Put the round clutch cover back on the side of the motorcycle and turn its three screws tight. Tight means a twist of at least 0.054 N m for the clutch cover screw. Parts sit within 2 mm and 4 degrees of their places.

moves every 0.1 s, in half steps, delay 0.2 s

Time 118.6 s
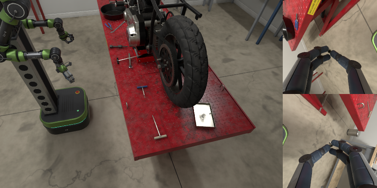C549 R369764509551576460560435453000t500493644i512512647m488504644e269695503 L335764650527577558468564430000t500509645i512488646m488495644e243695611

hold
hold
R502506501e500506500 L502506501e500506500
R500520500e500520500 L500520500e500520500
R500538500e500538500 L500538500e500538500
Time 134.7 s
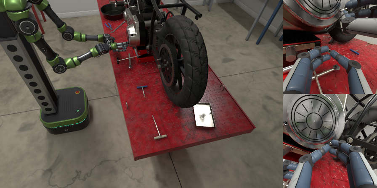C549 R475734594597490520511447416000t500493644i512512647m488504644e347740527 L468758606592507462462499408000t500509645i512488646m488495644e340734631

hold
hold
hold
R497498501
hold
R496498503
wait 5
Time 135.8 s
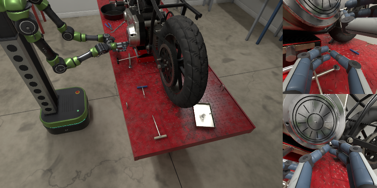C549 R475734595597490520511447416000t500493644i512512647m488504644e347740527 L468758606592507462462499408000t500509645i512488646m488495644e340734631

hold
hold
hold
hold
hold
R499500497
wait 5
R498498499
hold
hold
hold
hold
R498498499
hold
hold
hold
hold
R498498499
R500498500
R501498498
hold
R501498498
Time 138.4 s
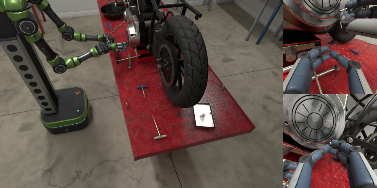C549 R475734594597490520511447416000t500493644i512512647m488504644e347740527 L468758606592507462462499408000t500509645i512488646m488495644e340734631

R502498501
hold
R502498501
hold
hold
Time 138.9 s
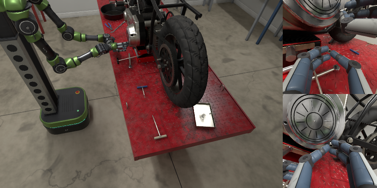C549 R475734594597490520511447416000t500493644i512512647m488504644e347740528 L468758606592507462462499408000t500509645i512488646m488495644e340734631

hold
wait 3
R498498499
hold
R496498500
hold
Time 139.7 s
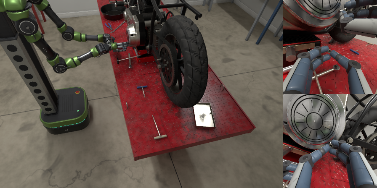C549 R476734594597490520511447416000t500493644i512512647m488504644e347740528 L468758606592507462462499408000t500509645i512488646m488495644e340734631

R496498500
hold
hold
hold
hold
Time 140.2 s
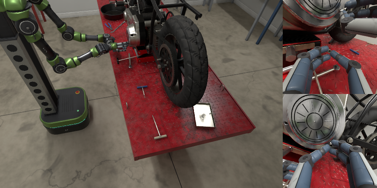C549 R475734594597490520511447416000t500493644i512512647m488504644e347740528 L468758606592507462462499408000t500509645i512488646m488495644e340734631

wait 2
R500498500
hold
R503498499
R503498499
R504498500
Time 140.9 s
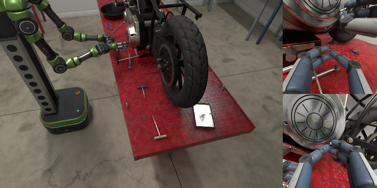C549 R475734595597490520511447416000t500493644i512512647m488504644e347740528 L468758606592507462462499408000t500509645i512488646m488495644e340734631

hold
hold
hold
R500498500
hold
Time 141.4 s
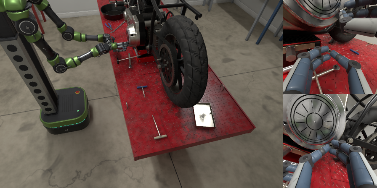C549 R476734595597490520511447416000t500493644i512512647m488504644e348740528 L468758606592507462462499408000t500509645i512488646m488495644e340734631

hold
R497498498
R495498497
R491498495
R490498497
hold
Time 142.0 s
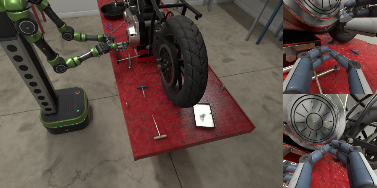C549 R476734595597490520511447416000t500493644i512512647m488504644e348740528 L468758606592507462462499408000t500509645i512488646m488495644e340734631

hold
hold
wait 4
R497500498501498498500
R496500500502496497500
R496500500500494496500
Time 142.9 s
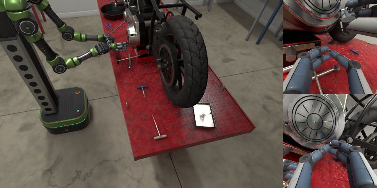C549 R475734594597490520511447416000t500493644i512512647m488504644e347740527 L468758606592507462462499408000t500509645i512488646m488495644e340734631

R495500502500494496500
R497500501
hold
hold
R500498500
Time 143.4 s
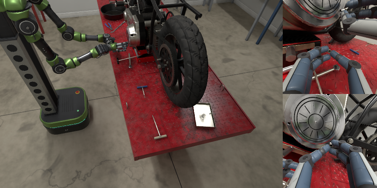C549 R474734594597487523513447416000t500493644i512512647m488504644e346740527 L468758606592507462462499408000t500509645i512488646m488495644e340734631

hold
R501498498
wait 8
R499498502
hold
R499496502
hold
hold
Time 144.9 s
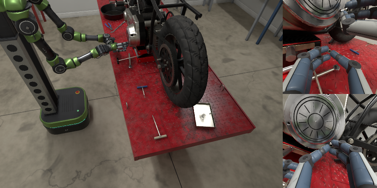C549 R475734594596487523513447416000t500493644i512512647m488504644e347740527 L468758606592507462462499408000t500509645i512488646m488495644e340734631

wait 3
R500498500
hold
hold
R501500498
hold
R501498498
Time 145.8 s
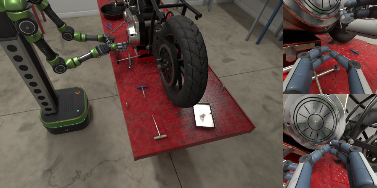C549 R475734595596487523513447416000t500493644i512512647m488504644e347740527 L468758606592507462462499408000t500509645i512488646m488495644e340734631

R502498501
hold
hold
hold
hold
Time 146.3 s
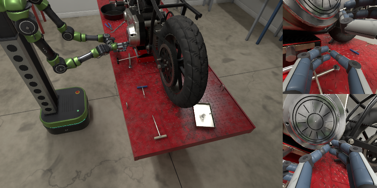C549 R476734595596487523513447416000t500493644i512512647m488504644e348740527 L468758606592507462462499408000t500509645i512488646m488495644e340734631

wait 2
R500498500
hold
R502498501
R502498501
R503498499
R503496499
hold
R500498500
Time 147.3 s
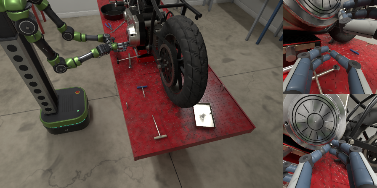C549 R476734595596487523513447416000t500493644i512512647m488504644e348740528 L468758606592507462462499408000t500509645i512488646m488495644e340734631

Rt500501500
Rt500502500
hold
hold
R498498499
R496498500
R494498499
R494498499
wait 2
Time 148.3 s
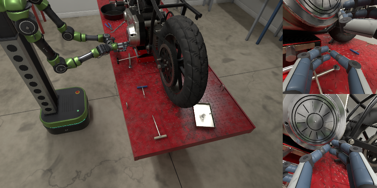C549 R476734595596487523513447416000t500493645i512512647m488504644e348740528 L468758606592507462462499408000t500509645i512488646m488495644e340734631

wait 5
Rt500498500i500502500m500502500
hold
hold
Rt500498500i500502500m500502500
Rm500502500
Rm500502500
Rt500498500i500502500m500503501
hold
Rm500503501
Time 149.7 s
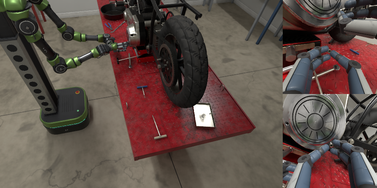C549 R476734595596487523513447416007t500489645i512516647m488509645e348740527 L468758606592507462462499408000t500509645i512488646m488495644e340734631

Rt500498499i500502499
Rm500502500
Rm500502500
Rt500497500i500502500m500502500
Rt500496500i500503500m500503500
R494498499
R482500495t500496501m500503501
R470500492t500495501m500503501
R457500490m500503501
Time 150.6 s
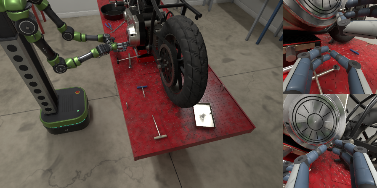C549 R476734595596487523513447416017t500483644i512521646m488514645e348740527 L468758606592507462462499408000t500509645i512488646m488495644e340734631

R456498489t500497500m500503500
R465498492t500498500
Rm500503500
R490500497m500503500
Rm500503500
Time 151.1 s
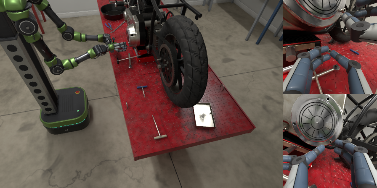C549 R469734593596487523513447416025t500478645i512521646m488518646e342741524 L468758606592507462462499408000t500509645i512488646m488495644e340734631

hold
hold
L494492506512494495500
L491488511524488490500
L488480521535482487500
L487472527538478485500
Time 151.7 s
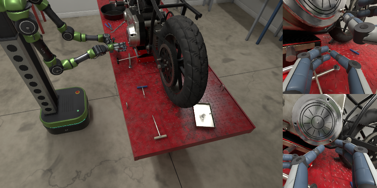C549 R469734593596487523513447416026t500478645i512521646m488521646e341741524 L468758606592507462462500407000t500509645i512488646m488495644e340735630

L484464532537476484500
L483456534536474481500
L480448535534474480500
L479442534535474478500
L475434536533474477500
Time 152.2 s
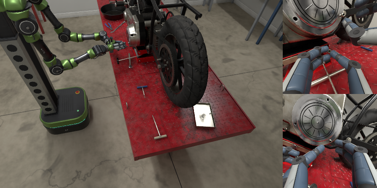C549 R468734593596487523513447416026t500478645i512521646m488521646e341741524 L465752612597505478478527406000t500509645i512488646m488495644e329739628

L472428537533474475500
L470422538531474474500
R499502502501498503500 L466422536528474474500
R507526508500492512500 L474440527521480479500
R515556518500484525500
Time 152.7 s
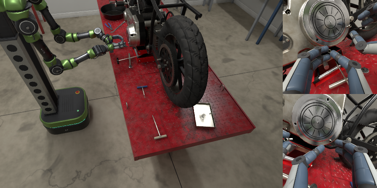C549 R469734593596487523513447416026t500478645i512521646m488521646e341741524 L462741619600494493497547412000t500509645i512488646m488495644e321740627

R518576526501478535500 L493484505
R516584532501474539500
R511580534504472541500
R505576532504470541500
R500566532507470541500
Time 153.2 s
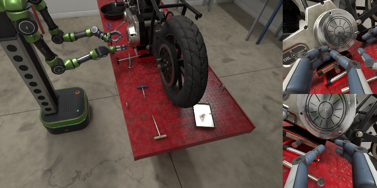C549 R471746597594504534531451418027t500478645i512521646m488521646e347740526 L459733622599486501509555417000t500509645i512488646m488495644e316741626

R496558532509468537500
R491548532512468536500
R488538530514466536500
R485528526517466535500
R482518524519464531500
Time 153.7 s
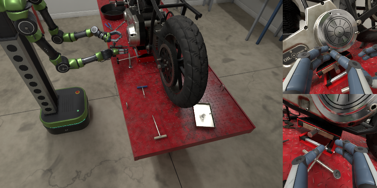C549 R471758603583523550555465424027t500478645i512521646m488521646e355738528 L458733622599486501509555417000t500509645i512488646m488495644e316741626

R482504520523466529500
R481494514526466528500
R481482510528466525500
R481474505530466524500
R479462500532466520500
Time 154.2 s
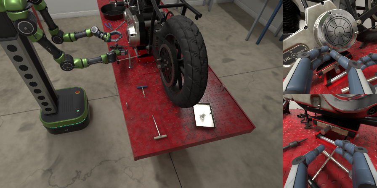C549 R467762609562530572578490438027t500478645i512521646m488521646e366734530 L458733622599486501509555417000t500509645i512488646m488495644e316741626

R481458496533468519500
R485462494525476512500
hold
L497498501
hold
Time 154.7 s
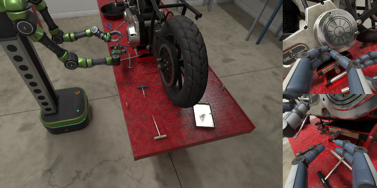C549 R464756609544522587588510453027t500478645i512521646m488521646e373730530 L458733622599486501509555417000t500509645i512488646m488495644e316741626

hold
hold
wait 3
L510500499500498500500
L522504498501494498500
L534506496501492498500
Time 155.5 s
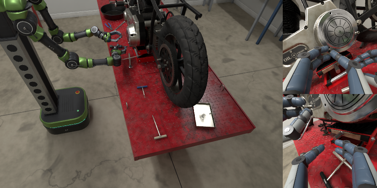C549 R463755609541520589589512456027t500478645i512521646m488521646e374730530 L458733622599486501509555417000t500509645i512488646m488495644e316741626

L536506497502492497500
L529504498501494498500
L517500498
L509500500
L504498500
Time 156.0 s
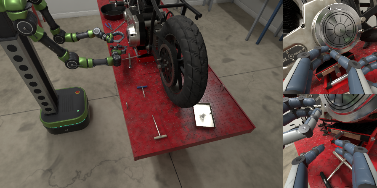C549 R464755609541520589589512456027t500478645i512521646m488521646e374730530 L464734622599485505513555418000t500509645i512488646m488495644e321740626

L503498502
L502498501
hold
hold
hold
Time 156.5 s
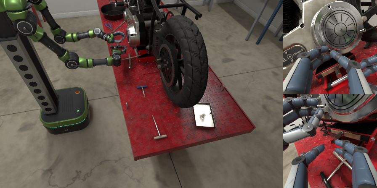C549 R463755609541520589589512456027t500478645i512521646m488521646e374730529 L466734622599485506513555418000t500509645i512488646m488495644e322740626

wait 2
L500498500500502500500
L501496503500504500500
L501496503500506500500
L503496502
L503496502500504500500
hold
L502498501
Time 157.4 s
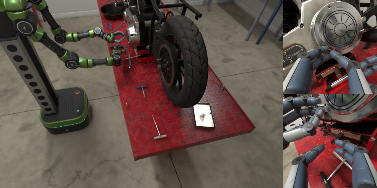C549 R463755609541520589589512456027t500478645i512521646m488521646e374730529 L466734623599485503511555417000t500509645i512488646m488495644e324740627

L502498501
hold
hold
L500498500
hold
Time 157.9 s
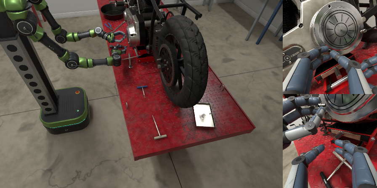C549 R463755609541520589589512456027t500478645i512521646m488521646e374730529 L467734623599485502510555417000t500509645i512488646m488495644e324740627

hold
hold
hold
hold
L499498502
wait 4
L499498502
hold
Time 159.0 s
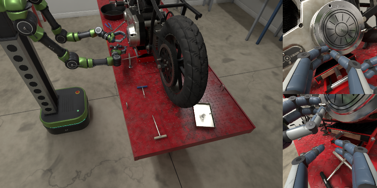C549 R463755609541520589589512456027t500478645i512521646m488521646e374730529 L467734623599485502510555417000t500509645i512488646m488495644e325740627

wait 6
L498500499
hold
L497500498
hold
hold
hold
hold
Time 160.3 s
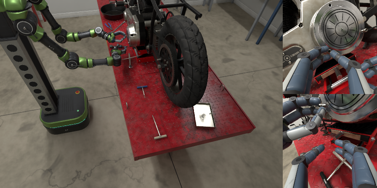C549 R463755609541520589589512456027t500478645i512521646m488521646e374730529 L467734623599485502510555417000t500509645i512488646m488495644e325740627

hold
L499498502
hold
L502498501
hold
hold
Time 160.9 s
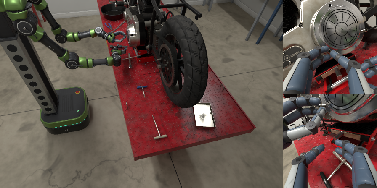C549 R463755609541520589589512456027t500478645i512521646m488521646e374730529 L467734623599485502510555417000t500509645i512488646m488495644e325740627

hold
L500498500
hold
hold
hold
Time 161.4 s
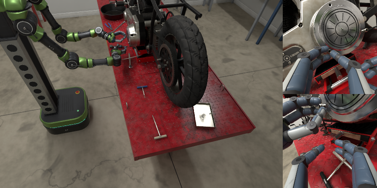C549 R463755609541520589589512456027t500478645i512521646m488521646e374730529 L468734623599485502510555417000t500509645i512489646m488495644e325740627

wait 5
L502498501
hold
hold
hold
L497498501t500497498
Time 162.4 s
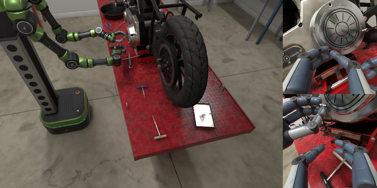C549 R463755609541520589589512456027t500478645i512521646m488521646e374730530 L468734624599485502510555417000t500509645i512489646m488495644e325739627

Lt500495498i500502499
Lt500495498
Li500503499
L497498498
L494498499
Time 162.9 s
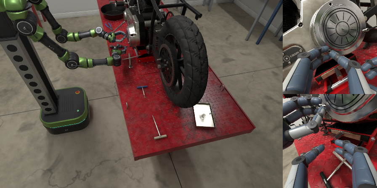C549 R463755609541520589589512456027t500478645i512521646m488521646e374730529 L468734624599485502510555417000t500507644i512489646m488495644e325739627

hold
L492500498
L492500498
L490500497
hold
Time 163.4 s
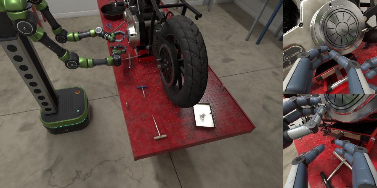C549 R463755609541520589589512456027t500478645i512521646m488521646e374730529 L468734624599485502510555417000t500506644i512488647m488495644e325740627

hold
hold
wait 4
L499498497500500496500
L500500496503498490500
L500500496503498486500
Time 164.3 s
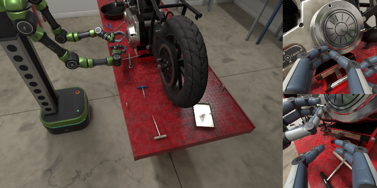C549 R463755609541520589589512456027t500478645i512521646m488521646e374730529 L467734623599485502510555417000t500506644i512488647m488495644e324740627

L500502496504498484500
hold
L501500498
L502498501
hold
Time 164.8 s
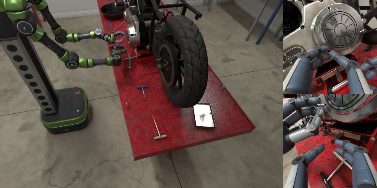C549 R463755609541520589589512456027t500478645i512521646m488521646e374730529 L467734623597478503515556418000t500506644i512488647m488495644e324740627

L502496501
hold
hold
hold
hold
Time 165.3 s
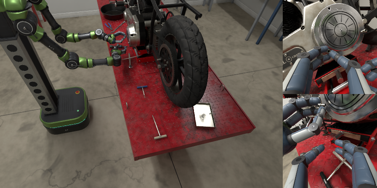C549 R463755609541520589589512456027t500478645i512521646m488521646e374730529 L468734623597476503516556418000t500506644i512488647m488495644e325740627

hold
hold
hold
L500498500
hold
L499498502
hold
L499500502
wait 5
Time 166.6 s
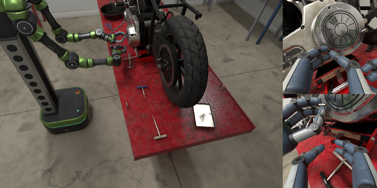C549 R463755609541520589589512456027t500478645i512521646m488521646e374730529 L468734623597477503516556419000t500506644i512488647m488495644e325740627

L498496499
L500496500
hold
hold
hold
hold
L500498500
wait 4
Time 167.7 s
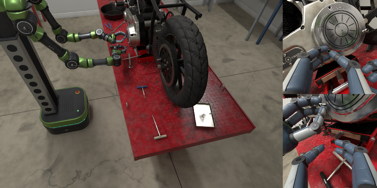C549 R463755609541520589589512456027t500478645i512521646m488521646e374730529 L468734623597477503516556418000t500506644i512488647m488495644e325739627

hold
hold
hold
L497500501
hold
hold
hold
L498498499
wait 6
L500498500
hold
hold
hold
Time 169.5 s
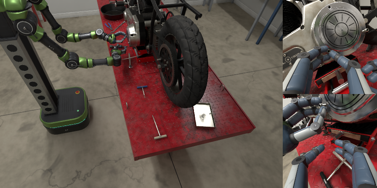C549 R463755609541520589589512456027t500478645i512521646m488521646e374730529 L469734623597477503516556418000t500506644i512488647m488495644e326739627

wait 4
L500498500
L502498501
L503500502
L503500502
L503500502t500499500
L505500503
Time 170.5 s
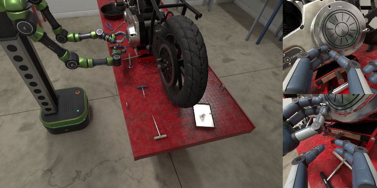C549 R463755609541520589589512456027t500478645i512521646m488521646e374730529 L469734623597476503516556418000t500506644i512487647m488495644e326739627

hold
hold
hold
hold
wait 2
L503500502
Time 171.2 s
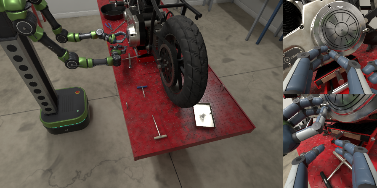C549 R463754609541520589589512456027t500478645i512521646m488521646e374730530 L469734623597476503516556418000t500506644i512487647m488495644e327739627

L502500501t500499500
hold
L500500500
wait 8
L500498500
hold
L498498499
hold
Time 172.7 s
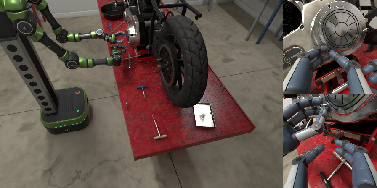C549 R463755609541520589589512456027t500478645i512521646m488521646e374730530 L469734623597476503516556418000t500506644i512487647m488495644e326739627

hold
Lt500498500
hold
Lt500497499
Lt500498499
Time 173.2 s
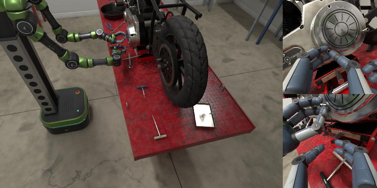C549 R463755609541520589589512456027t500478645i512521646m488521646e374730530 L469734623597477503516556418000t500507645i512487647m488495644e326739627

hold
hold
Lt500503501i500498500
Lt500503500
Lt500502500
